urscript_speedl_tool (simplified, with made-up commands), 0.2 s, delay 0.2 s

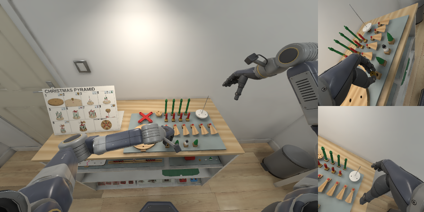R 360 301 449, -17 98 0, 1 0 100, 96, tips 15 -12 123, 21 106 124, 4 106 125, -13 107 122, -28 104 102. L 47 548 306, -1 100 0, -58 0 -81, 11, tips 15 -34 124, 24 -59 126, 5 -60 124, -10 -43 56, -22 -42 51. Base. Camera 613, 0 67 74, 100 0 0

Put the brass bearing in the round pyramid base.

right: speedl(in_tool([0.000, 0.000, 0.000, 0.00, 0.00, 0.00]), a=5)
right: rq_move(0)
right: set_thumb([0.000, 0.000, 0.000])
right: set_index([0.000, 0.000, 0.000])
right: set_middle([0.000, 0.000, 0.000])
right: set_ring([0.000, 0.000, 0.000])
right: set_little([0.000, 0.000, 0.000])
left: speedl(in_tool([-0.086, 0.015, -0.037, 0.01, 0.01, 0.43]), a=5)
left: rq_move(255)
left: set_thumb([0.000, 0.000, 0.000])
left: set_index([0.000, 0.000, 0.000])
left: set_middle([0.000, 0.000, 0.000])
left: set_ring([0.000, 0.000, 0.000])
left: set_little([0.000, 0.000, 0.000])
set_base([0.000, 0.000, 0.00])
